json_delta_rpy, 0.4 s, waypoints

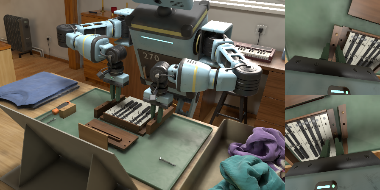R 391 -68 90, -1 -1 -100, 1 -100 1, 17. L 417 161 73, 0 -1 -100, 1 -100 1, 19. Base. Camera 1267 585 649, -77 -45 -44, -53 85 5

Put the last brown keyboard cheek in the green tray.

{"right": {"position": {"x": -25.4, "y": 45.4, "z": 2.6}, "rotation": {"roll": 0.0, "pitch": 0.1, "yaw": 0.0}}, "left": {"position": {"x": 0.5, "y": 2.6, "z": -24.7}, "rotation": {"roll": 0.2, "pitch": 0.1, "yaw": 0.0}, "grip": 0.00}, "base": {"forward": -0.1, "left": 0.0, "turn_left": 0.0}}
